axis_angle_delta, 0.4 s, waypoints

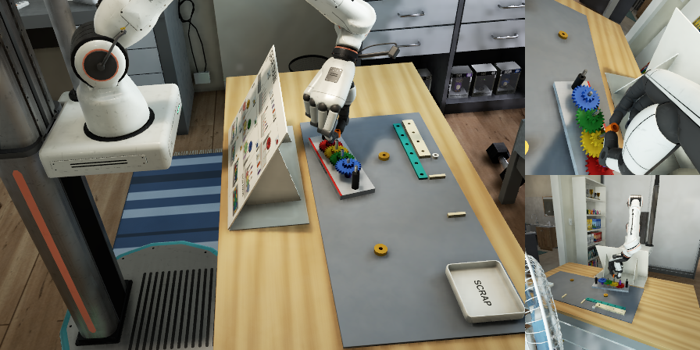R 592 29 88, -2 -3 -100, -56 -83 4, 2, tips 24 49 155, 26 81 157, 9 63 97, -14 58 86, -30 57 78. Base. Camera 427 -1044 842, -2 78 -63, 100 -3 -7

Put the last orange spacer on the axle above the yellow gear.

position: -0.1 0.2 -0.5; gripper: 0.0; thumb: 0.0 0.2 -0.1; index: 0.0 -0.3 -0.1; middle: 0.0 0.0 0.1; ring: 0.0 0.0 0.1; little: 0.1 0.0 0.0
base: 0.0 0.0 0.0
